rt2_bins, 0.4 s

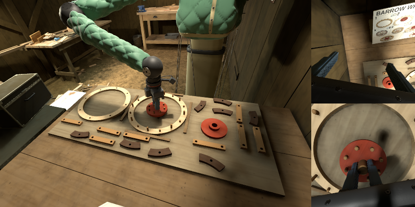R 604 -115 54, 0 0 -100, 71 71 0, 21. L 947 374 432, 20 2 -98, -24 -97 -7, 110. Camera 1092 141 531, -68 -36 -64, -40 91 -9

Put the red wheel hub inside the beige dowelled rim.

0 129 130 124 128 128 130 255 128 129 128 128 128 128 0
